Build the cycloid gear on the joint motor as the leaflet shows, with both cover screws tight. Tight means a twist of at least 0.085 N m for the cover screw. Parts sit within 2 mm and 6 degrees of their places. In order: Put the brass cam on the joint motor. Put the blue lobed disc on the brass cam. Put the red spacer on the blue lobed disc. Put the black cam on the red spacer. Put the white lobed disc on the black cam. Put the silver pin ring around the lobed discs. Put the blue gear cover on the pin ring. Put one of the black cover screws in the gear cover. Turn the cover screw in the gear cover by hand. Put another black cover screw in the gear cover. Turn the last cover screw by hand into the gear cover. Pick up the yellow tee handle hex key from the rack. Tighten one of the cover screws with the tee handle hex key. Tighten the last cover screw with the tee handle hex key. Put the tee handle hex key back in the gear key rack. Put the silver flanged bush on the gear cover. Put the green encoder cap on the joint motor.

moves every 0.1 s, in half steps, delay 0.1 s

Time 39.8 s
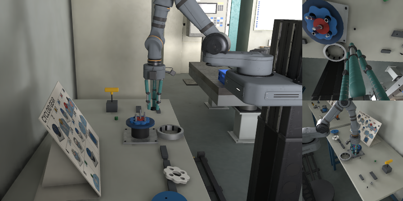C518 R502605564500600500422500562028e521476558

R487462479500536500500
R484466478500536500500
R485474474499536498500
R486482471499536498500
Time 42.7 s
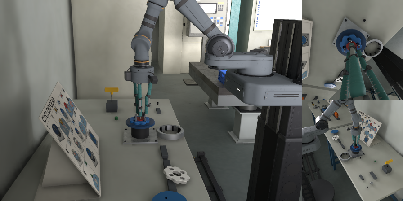C518 R488603538500600500520500598028e516477534

R498500501
hold
R498502501
hold
R498502501
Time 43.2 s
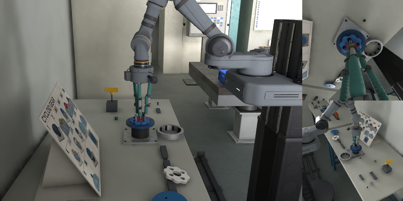C518 R488603539500600500520500598028e516477534

hold
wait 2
R501502502
hold
R501504502
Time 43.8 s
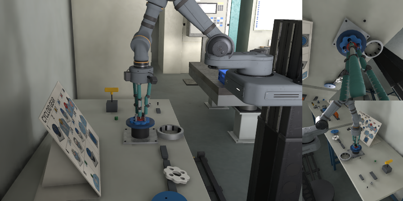C518 R488604539500600500520500598028e516478534

R500506500
R500506500
hold
hold
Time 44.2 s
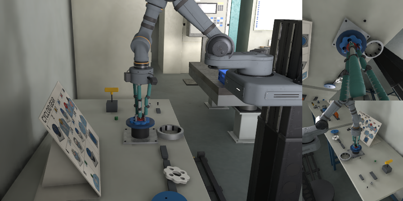C518 R488605539500600500520500598028e515478534

hold
R501502502500500500514
R501502502500500500506
R501500502
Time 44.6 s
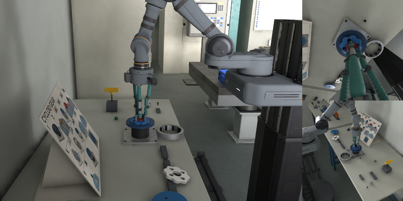C518 R488605539500600500520500598031e515479534

hold
hold
hold
hold
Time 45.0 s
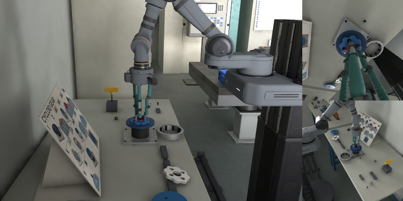C518 R488605539500600500520500598035e515479534

R500488500
R500472500500500500540
R502460495500498500540
R506456484500496500540
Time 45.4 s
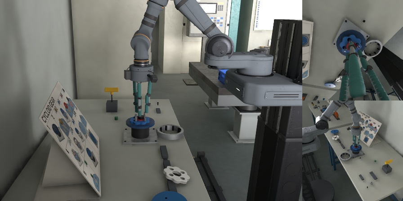C518 R488601539500600500520500598038e517477534

R512460462500488500540
R520472439500480500540
R526486428500478500538
R528496427499480503500
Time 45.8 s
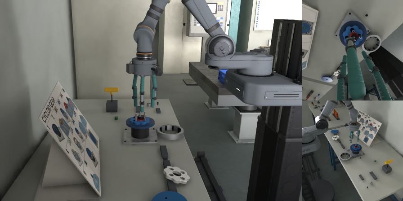C518 R491594530499600500509500600074e524471528

R530504428500482504500
R533510429501482506500
R534512427501482506500
R532510428501482506500
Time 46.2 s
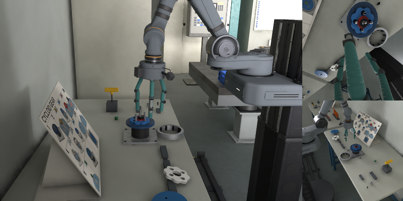C518 R498595514495600500496500600098e529469518

R531510430501482506500
R533512429499484507500
R533514429501484506500
R533514429501482506500
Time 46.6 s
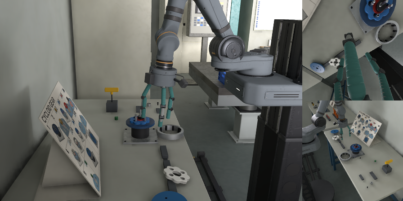C518 R505597499490600499483499599098e533468506

R533514429501482508500
R533512429503484507500
R535510429503484507500
R535510429503482507500
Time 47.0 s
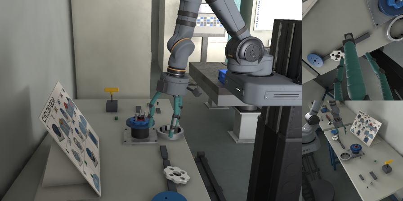C518 R512600484485599499470497595098e541471491

R533512429503482507500
R533512429503484507500
R529512431503484507500
R525516435503484507500
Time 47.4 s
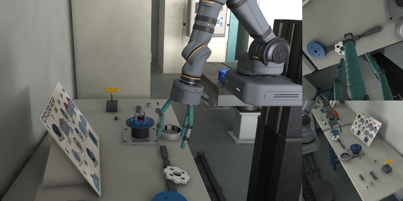C518 R519603469480598498459493591098e554476478

R515532448503488507500
R508546457503492507500
R505554465502494506500
R501556471502494506500
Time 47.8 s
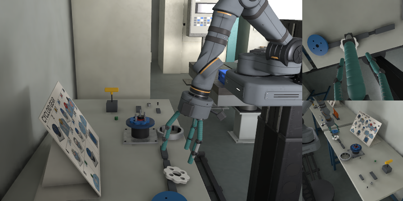C518 R522611458476597499452489587098e564485471

R497552482
R493544490499498503500
R490536496
R488532498
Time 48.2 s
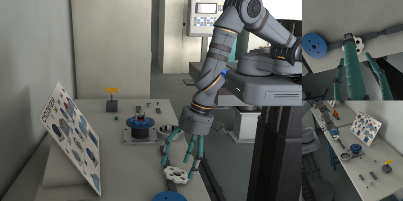C518 R522622455475597499450488586098e564496467

R493528499
R496522500
R497512499
R498504501
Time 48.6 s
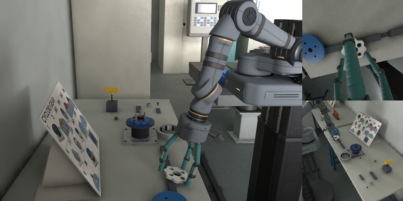C518 R520627455475597498450488586098e561502466

hold
hold
R500500500500500500482
hold
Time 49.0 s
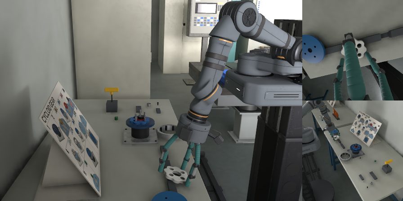C518 R520627455474597498450488586098e561502467

hold
hold
R500500500500500500493
hold
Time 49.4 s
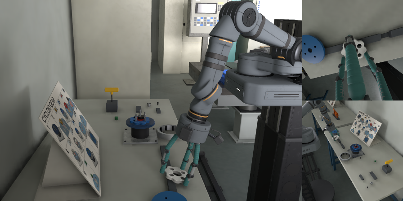C518 R520627455474597498450488586084e561502467

hold
hold
R503490501
R507478501
R510464502
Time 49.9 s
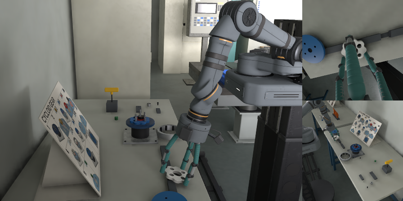C518 R520627455474597498450488586084e561501467

R510454504
R502450514501500497500
R491450530501498493500
R481448543501498491500
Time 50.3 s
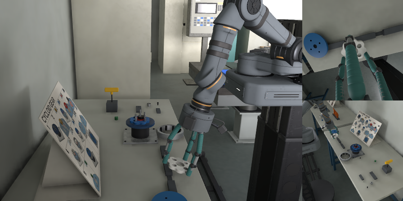C518 R522617456474597498450488586084e563492468

R475448550502498488500
R479452548502498488500
R482460545501498491500
R484466544499496492500
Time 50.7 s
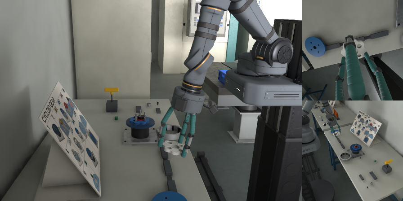C518 R518606465480598499448490585084e552478474

R484474544499496494500
R480482545499498494500
R478484551501498493500
R475486563501496493500
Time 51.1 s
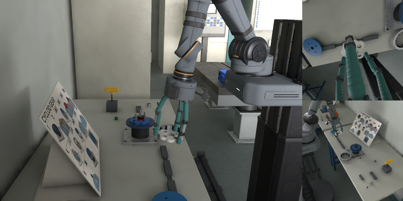C518 R514600474484599499446492584084e543471483

R473488574499494492500
R472488577499494492500
R470490573499496492500
R472492573499496494500
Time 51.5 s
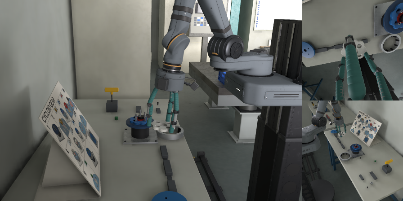C518 R508596488489599499442494582084e536468499

R471490571499494494500
R470488573501494493500
R468488572502496495500
R467488571502496495500
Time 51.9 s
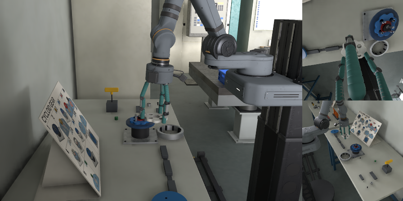C518 R502594504494600499439497579084e531468514

R467488571502496495500
R470486572500494496500
R471488571500496496500
R472496566501498497500
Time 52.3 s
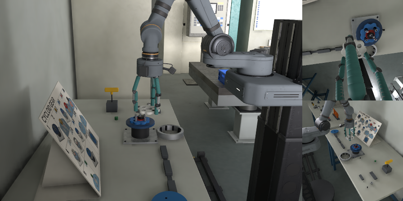C518 R495592519499600499436500577084e528468526

R472504562502498499500
R475512558
R479518552
R486522539
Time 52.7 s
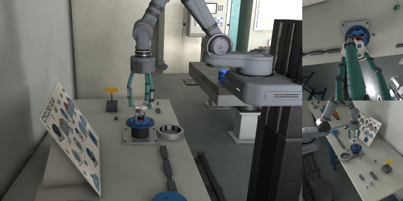C518 R489592533501600500435501576084e524471535

R493526520
R497530508
R501530502
R500524500
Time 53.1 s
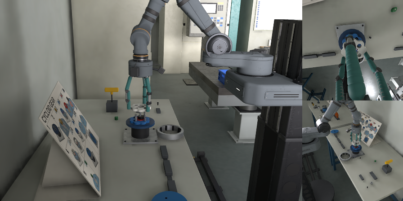C518 R487598538500600500435500576084e519474538

R500516500500500500500
hold
hold
hold
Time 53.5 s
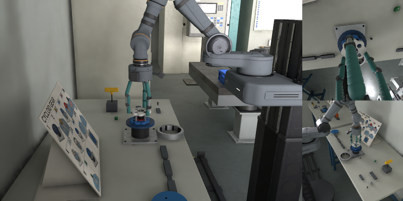C518 R487602538500600500435500576084e517477538

hold
R502502499
R501504497
R501506497
R501508497
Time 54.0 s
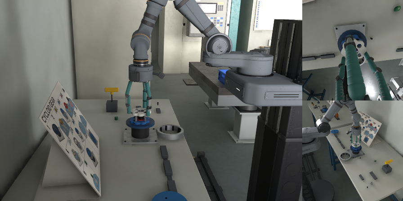C518 R487602538500600500435500576084e517477538

R503510497
R504510498
R502508499
R500506500
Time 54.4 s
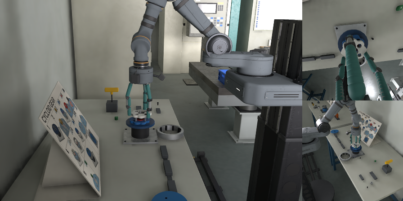C518 R488604538500600500435500576084e515478538

hold
hold
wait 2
R499500503
hold
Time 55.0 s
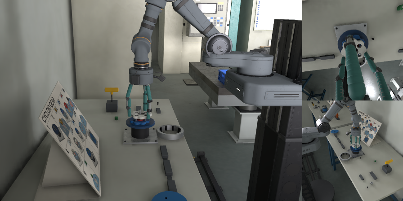C518 R488605538500600500435500576084e515478538

hold
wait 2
R502502499
R500506500
R500506500
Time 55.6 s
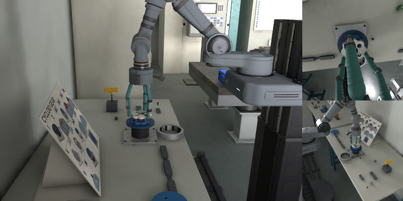C518 R488605538500600500435500576084e515478538

R500504500
R500504500
hold
hold
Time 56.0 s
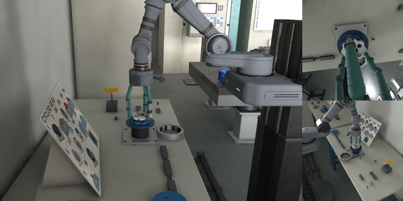C518 R488606538500600500435500576084e514479538

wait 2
R500500500
R500502500
R500504500
R500504500
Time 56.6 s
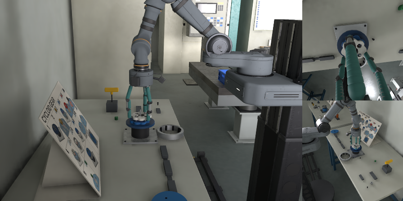C518 R488607538500600500435500576084e514480538

R497504499
hold
R500502500
hold
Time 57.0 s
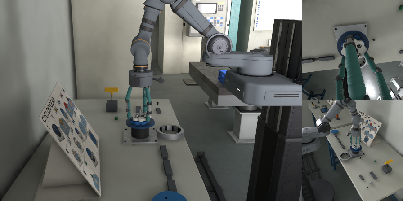C518 R488607538500600500435500576084e513480538

hold
hold
R500500500500500500514
R500500500500500500508
hold
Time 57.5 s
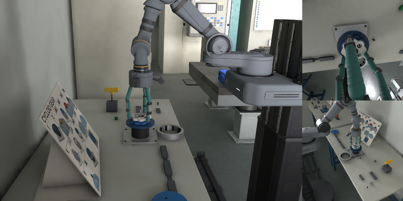C518 R488608538500600500435500576086e513480538

hold
hold
hold
R500490500
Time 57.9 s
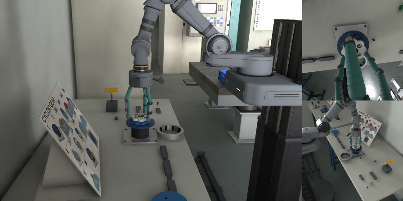C518 R488608538500600500435500576092e513480538

R503478501500502500536
R505466502500508500500
R508458503500514500500
R512458503500524500500
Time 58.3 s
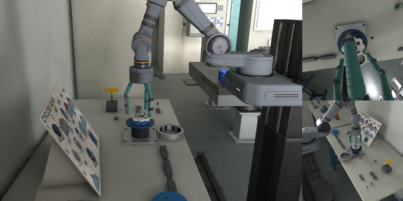C518 R488602538500600500438500579106e516477538

R520464507499532498500
R534478509499534498500
R544492512500534500500
R550498511500534500500
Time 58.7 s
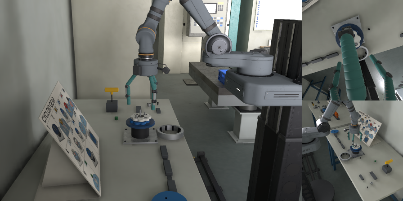C518 R494596540500600499458501591128e523471539

R553500512501536497500
R555500511501534497500
R552502510500532500500
R541502509500528500500
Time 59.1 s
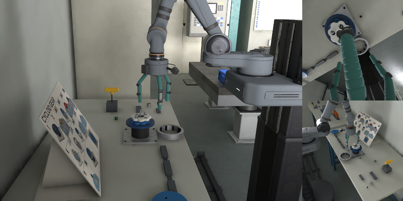C518 R505596542500600500483500598128e528468540

R532502508499522498500e516496522
R525500507501518497500e520500533
R527506508499520498500e520506533
R531524506498526501500
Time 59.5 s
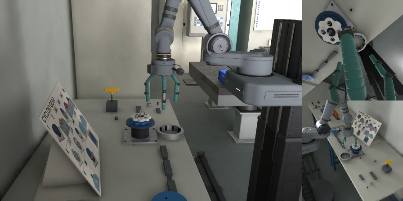C518 R512596544500600500500500600128e533467544

R530542505500532500500
R524552505499534498500
R522554506497534499500e478544509
R523554508498534501500
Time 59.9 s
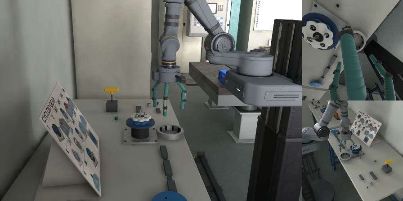C518 R518605545501600500523500597128e529472547

R521552504500530500500
R515548500500522500500
R506544499498514501500
R499542498498508501500
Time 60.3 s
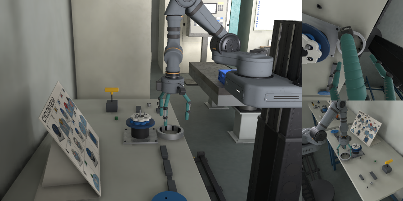C518 R522617546501600500542499591128e528483548

R500538500498504501500
R499532498498502501500
R499522498498502501500
R500510500
